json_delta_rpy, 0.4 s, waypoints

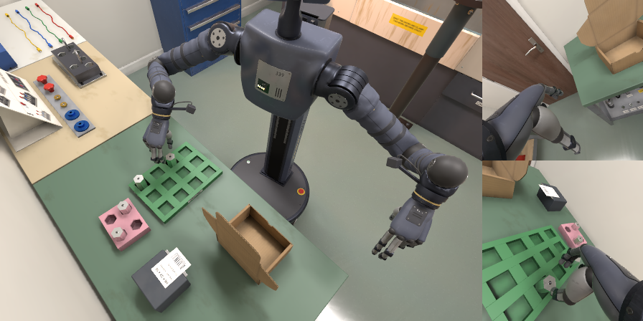R 463 -218 98, 1 0 -100, 96 27 1, 51, tips 15 14 124, 23 79 126, 7 79 125, -10 40 66, -21 39 59. L 363 511 189, 0 0 -100, -100 0 0, 96, tips 15 12 123, 24 -105 124, 6 -106 125, -10 -40 66, -21 -39 60. Base. Camera 789 327 896, -47 -31 -82, -57 82 1

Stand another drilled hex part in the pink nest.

{"right": {"position": {"x": -14.4, "y": -2.8, "z": -14.9}, "rotation": {"roll": 0.0, "pitch": 0.5, "yaw": 1.7}, "thumb": {"thumb_x": -0.7, "thumb_y": -0.2, "thumb_z": 0.0}, "middle": {"middle_x": 0.0, "middle_y": 0.1, "middle_z": 0.0}, "ring": {"ring_x": 0.0, "ring_y": 0.1, "ring_z": -0.4}, "little": {"little_x": 0.3, "little_y": 0.1, "little_z": -0.8}}, "left": {"position": {"x": 0.1, "y": 0.1, "z": 0.0}, "rotation": {"roll": 0.1, "pitch": 0.0, "yaw": 0.0}, "thumb": {"thumb_x": 0.0, "thumb_y": -0.3, "thumb_z": 0.1}, "index": {"index_x": -0.4, "index_y": -0.2, "index_z": -0.1}, "middle": {"middle_x": -0.4, "middle_y": 0.0, "middle_z": 0.0}, "ring": {"ring_x": -0.1, "ring_y": -0.3, "ring_z": -0.1}, "little": {"little_x": 0.1, "little_y": 0.1, "little_z": 0.0}}}
